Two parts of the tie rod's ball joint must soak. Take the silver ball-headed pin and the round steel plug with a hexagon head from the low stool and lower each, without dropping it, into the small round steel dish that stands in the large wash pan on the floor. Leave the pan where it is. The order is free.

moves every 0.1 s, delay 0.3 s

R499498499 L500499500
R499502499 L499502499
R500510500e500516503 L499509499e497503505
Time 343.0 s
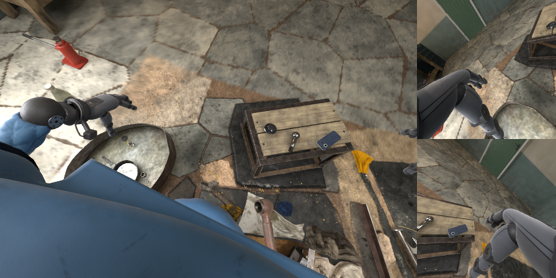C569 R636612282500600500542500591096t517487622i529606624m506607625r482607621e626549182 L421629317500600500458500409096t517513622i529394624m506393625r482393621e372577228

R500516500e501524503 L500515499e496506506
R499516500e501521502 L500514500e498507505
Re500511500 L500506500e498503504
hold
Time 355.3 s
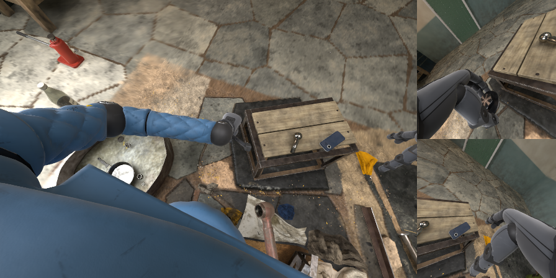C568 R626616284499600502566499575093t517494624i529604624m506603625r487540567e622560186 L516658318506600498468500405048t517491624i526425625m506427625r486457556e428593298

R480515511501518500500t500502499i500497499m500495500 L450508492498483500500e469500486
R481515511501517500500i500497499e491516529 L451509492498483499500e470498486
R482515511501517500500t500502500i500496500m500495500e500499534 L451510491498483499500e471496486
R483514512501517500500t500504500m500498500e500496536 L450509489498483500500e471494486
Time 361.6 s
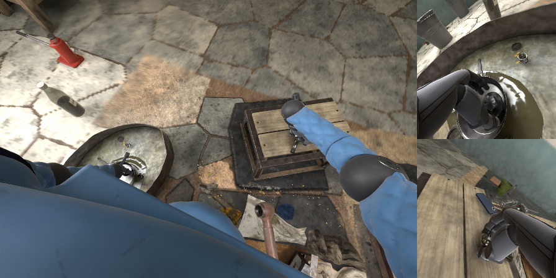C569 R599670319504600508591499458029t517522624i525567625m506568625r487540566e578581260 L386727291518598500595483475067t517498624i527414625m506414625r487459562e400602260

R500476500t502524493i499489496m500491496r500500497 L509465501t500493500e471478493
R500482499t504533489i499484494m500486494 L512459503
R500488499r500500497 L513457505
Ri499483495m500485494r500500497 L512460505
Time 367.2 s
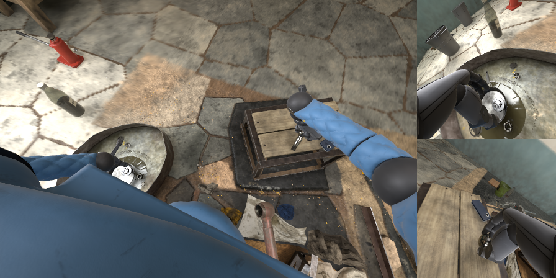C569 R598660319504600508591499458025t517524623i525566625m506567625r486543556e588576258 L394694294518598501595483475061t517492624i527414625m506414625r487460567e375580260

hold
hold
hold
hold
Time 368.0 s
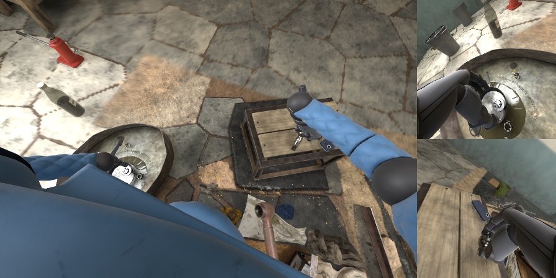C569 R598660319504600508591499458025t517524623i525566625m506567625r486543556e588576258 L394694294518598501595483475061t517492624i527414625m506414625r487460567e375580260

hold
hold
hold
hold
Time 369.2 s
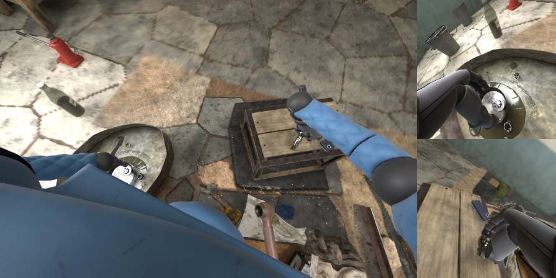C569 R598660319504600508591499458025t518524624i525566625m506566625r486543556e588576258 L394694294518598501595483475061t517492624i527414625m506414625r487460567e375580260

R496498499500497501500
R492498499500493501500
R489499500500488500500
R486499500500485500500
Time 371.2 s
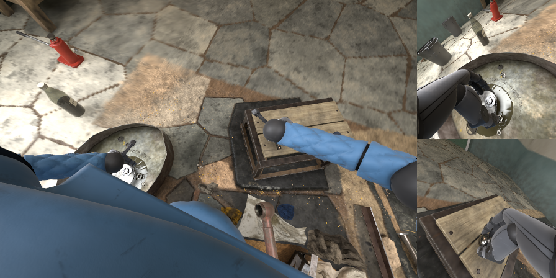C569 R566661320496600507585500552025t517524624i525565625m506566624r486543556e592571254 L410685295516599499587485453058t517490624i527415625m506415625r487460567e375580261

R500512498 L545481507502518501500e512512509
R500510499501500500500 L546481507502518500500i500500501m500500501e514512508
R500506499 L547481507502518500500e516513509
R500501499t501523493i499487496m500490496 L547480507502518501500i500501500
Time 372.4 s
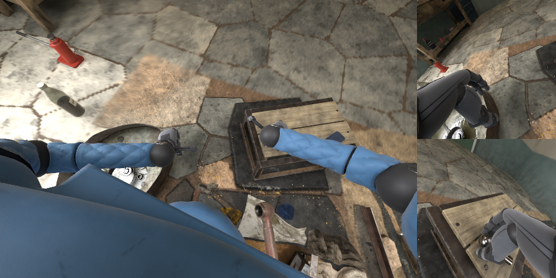C569 R567671322495600507584500555031t518520624i525568625m506567623r486543556e591578256 L473664307510599494524492403056t517489624i527417625m506417625r487460566e398598276

R503471497t499496500m500507501r500499505 L547485507501517500500e531506518
R507465494500499500500r500499505 L546486507501517500500e532504518
R516466488499499500500t500502500r500499504 L547486507502518500500m500501500e533502518
R525471482499498499500m500501500r500499503 L547487506502518500500e534500518
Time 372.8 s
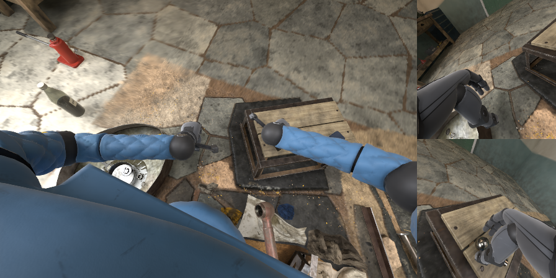C569 R568663321495600507584500555051t517512624i527580625m506579624r487542562e595573256 L494657311507600494497494400057t517490624i527417625m506416624r487460566e412601283

R532475476499498499500 L547490506501518501500e535498518
R536478472498498499500r500500501 L546493507502518501500e535497516
R537480471498497499500 L546494507502517500500t500499500i500501500r500500501e535495515
R537480470498497499500 L546495507501517500500e536493514
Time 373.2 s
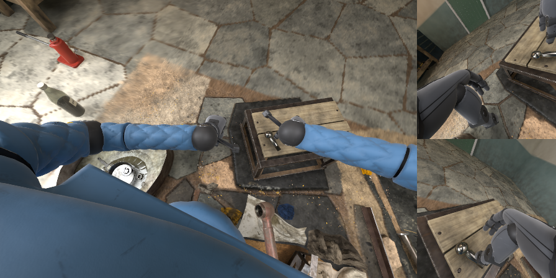C568 R575646312496600506583499556050t517513624i527580625m506580624r487540566e605560247 L512649313504600495469496405056t517490624i527417625m506417625r487460566e423597291

R537480470498497499500 L547496507501518500500e537491513
R537481471498497499500 L547498508502518500500t500500499e538489512
R537480471498498499500 L546500508502518500500t500499500e539488510
R536480469498498499500 L546502507501517500500e540486507
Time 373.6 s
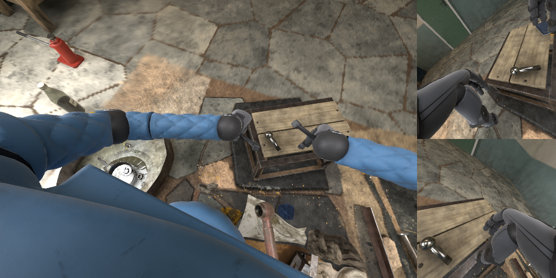C568 R591638298498600504580500560050t517513624i527580625m506580624r487541566e619550232 L533647316501600496444498417056t517489624i527417625m506417625r487460567e439594297

R536481470499497499500 L544502506501517500500e541485504
R534482472499497499500 L540501506502516499500e539484502
R526486478 L530501505501512499500m500501500
R516490486499499499500 L519500504501508499500
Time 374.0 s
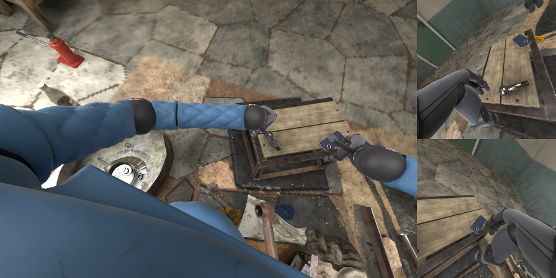C568 R607630285499600502578500563050t517513624i527580625m506580624r487541566e627541212 L553648319499600499424498435055t517489624i527417625m506417625r487460567e457588300

R508495493 L509500502
R502497498
L499499500500500500500
hold
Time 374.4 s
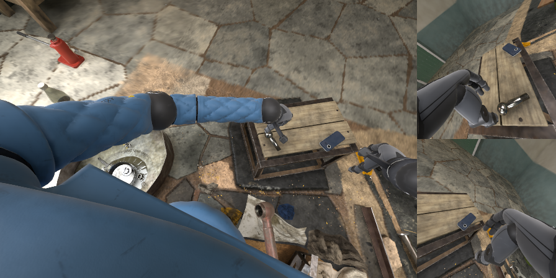C569 R619630281500600500576500565050t517513624i527580625m506580624r487541566e633542204 L566653323500600500416500445054t517488624i527417625m506418625r487460567e470588301

L499498499
hold
hold
hold
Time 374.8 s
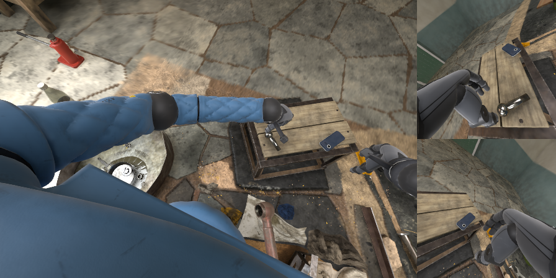C568 R616626279500600500576500564050t517513624i527580625m506580624r487541566e629538202 L563649321499600500416500446054t517488624i527417625m506418625r487460567e466584300

hold
L498499499
hold
R499498500 L498498500
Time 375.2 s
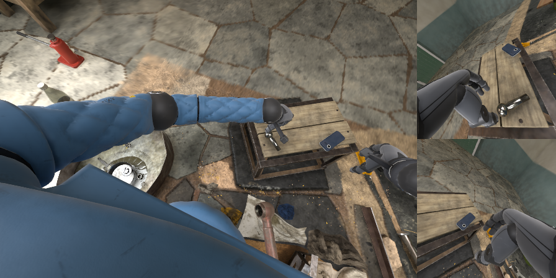C568 R616626279500600500576500564050t517513624i527580625m506580624r487541566e629538202 L563649321499600500416500446054t517488624i527417625m506418625r487460567e466584300

hold
hold
hold
hold
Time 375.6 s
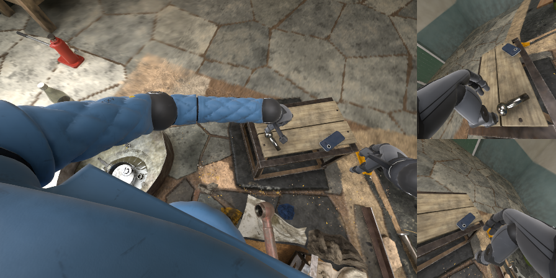C568 R616626279500600500576500564050t517513624i527580625m506580624r487541566e629538202 L563650321499600500416500446054t517488624i527417625m506418625r487460567e466584300

hold
hold
hold
hold
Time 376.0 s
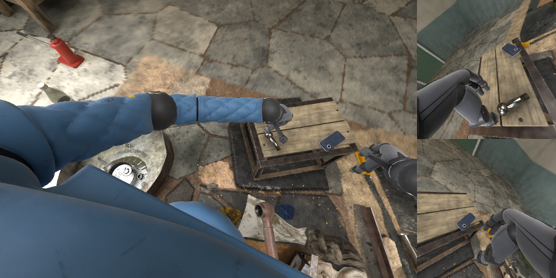C568 R616626279500600500576500564050t517513624i527580625m506580624r487541566e629538202 L563649321499600500416500446054t517488624i527417625m506418625r487460567e466584300

hold
hold
hold
hold
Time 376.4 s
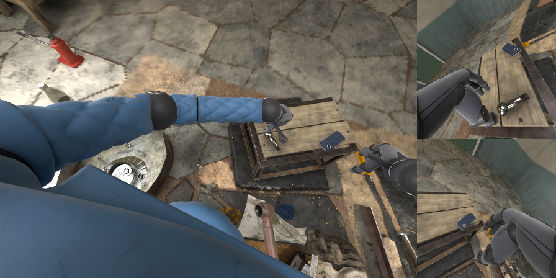C568 R616626279500600500576500564050t517513624i527580625m506580624r487541566e629538202 L563649321499600500416500446054t517488624i527417625m506418625r487460567e466584300

hold
hold
hold
hold
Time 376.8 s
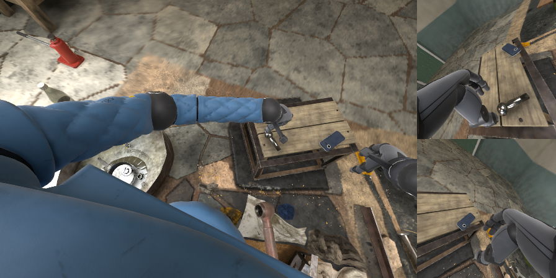C568 R616626279500600500576500564050t517513624i527580625m506580624r487541566e629538202 L563649321499600500416500446054t517488624i527417625m506418625r487460567e466584300

hold
hold
hold
hold
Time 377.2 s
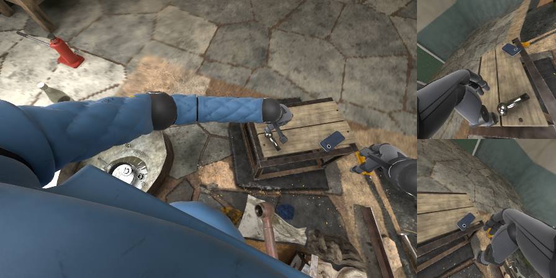C568 R616626279500600500576500564050t517513624i527580625m506580624r487541566e629538202 L563649321499600500416500446054t517488624i527417625m506418625r487460567e466584300

hold
hold
hold
hold
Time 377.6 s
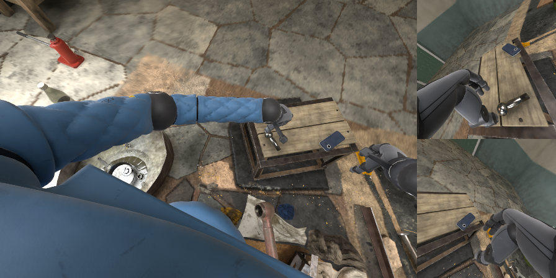C568 R616626279500600500576500564050t517513624i527580625m506580624r487541566e629538202 L563649321499600500416500446054t517488624i527417625m506418625r487460567e466584300

hold
hold
hold
hold
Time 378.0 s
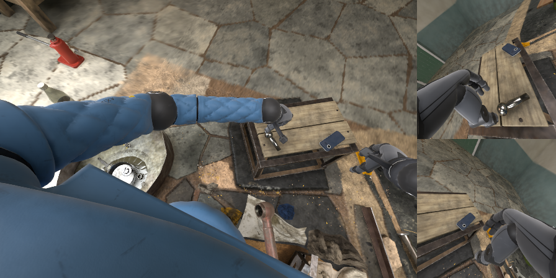C568 R616626279500600500576500564050t517513624i527580625m506580624r487541566e629538202 L563649321499600500416500446054t517488624i527417625m506418625r487460567e466584300

hold
hold
hold
hold
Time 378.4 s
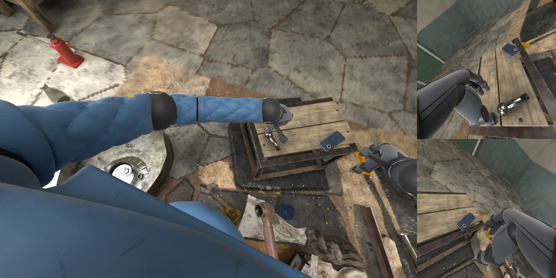C568 R616626279500600500576500564050t517513624i527580625m506580624r487541566e629538202 L563649321499600500416500446054t517488624i527417625m506418625r487460567e466584300

hold
hold
hold
hold
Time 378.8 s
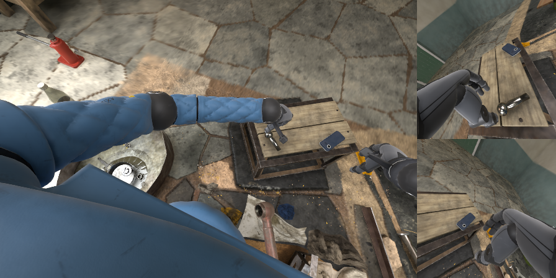C568 R616626279500600500576500564050t517513624i527580625m506580624r487541566e629538202 L563649321499600500416500446054t517488624i527417625m506418625r487460567e466584300

hold
hold
hold
hold
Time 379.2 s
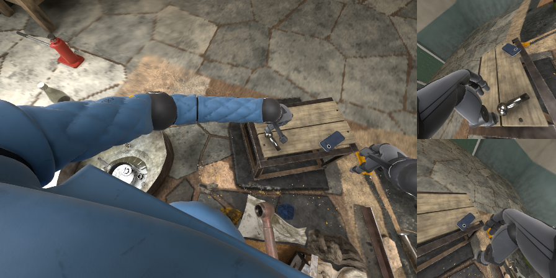C568 R616626279500600500576500564050t517513624i527580625m506580624r487541566e629538202 L563649321499600500416500446054t517488624i527417625m506418625r487460567e466584300

hold
hold
hold
hold
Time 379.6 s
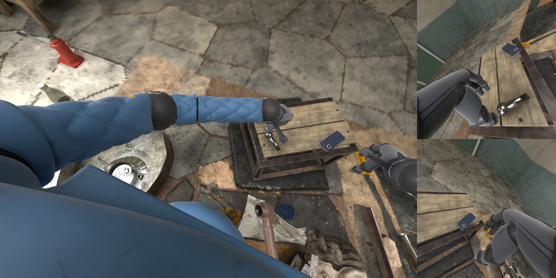C568 R616626279500600500576500564050t517513624i527580625m506580624r487541566e629538202 L563649321499600500416500446054t517488624i527417625m506418625r487460567e466584300

hold
hold
hold
hold
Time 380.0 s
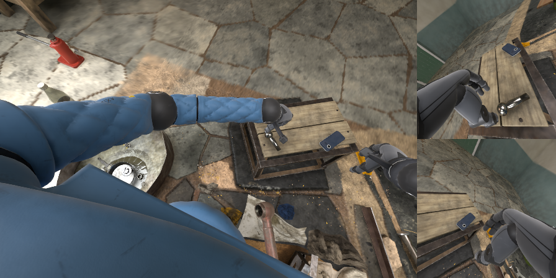C568 R616626279500600500576500564050t517513624i527580625m506580624r487541566e629538202 L563649321499600500416500446054t517488624i527417625m506418625r487460567e466584300

hold
hold
hold
hold
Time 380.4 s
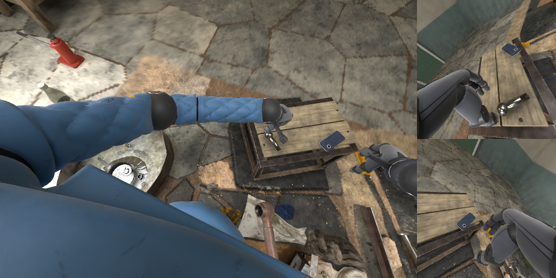C568 R616626279500600500576500564050t517513624i527580625m506580624r487541566e629538202 L563649321499600500416500446054t517488624i527417625m506418625r487460567e466584300

hold
hold
hold
hold
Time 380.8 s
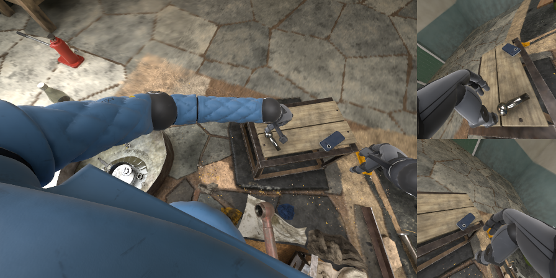C568 R616626279500600500576500564050t517513624i527580625m506580624r487541566e629538202 L563649321499600500416500446054t517488624i527417625m506418625r487460567e466584300

hold
hold
hold
hold
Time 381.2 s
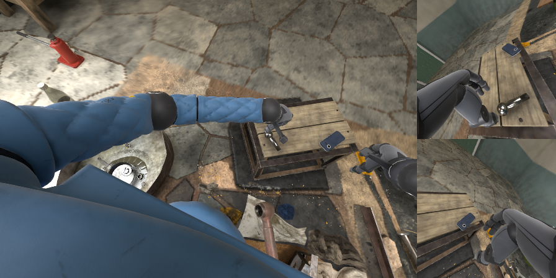C568 R616626279500600500576500564050t517513624i527580625m506580624r487541566e629538202 L563649321499600500416500446054t517488624i527417625m506418625r487460567e466584300

hold
hold
hold
hold
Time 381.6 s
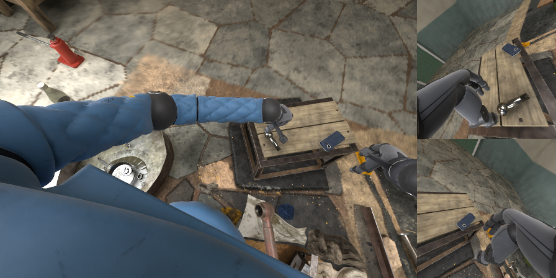C568 R616626279500600500576500564050t517513624i527580625m506580624r487541566e629538202 L563649321499600500416500446054t517488624i527417625m506418625r487460567e466584300

hold
hold
L499506498500501500500
L498514496500503500500
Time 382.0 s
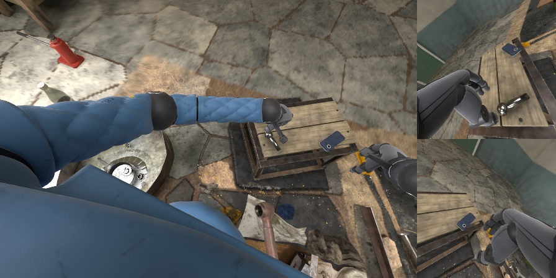C568 R616626279500600500576500564050t517513624i527580625m506580624r487541566e629538202 L563649321499600500416500446054t517488624i527417625m506418625r487460567e466584300

L497522494499504500500e505502495
L497526494499504499500e508498497
L498523497e510496498
L499517499501501500500e512496497
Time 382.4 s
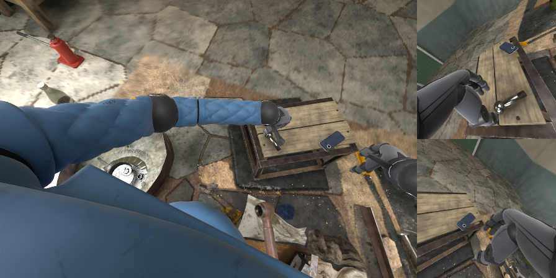C569 R619630281500600500576500565050t517513624i527580625m506580624r487541566e633542204 L566660322499600500415499448054t517488624i527417625m506418625r487460567e470589300

L499514499e511498494
L499511499
L499506499
hold
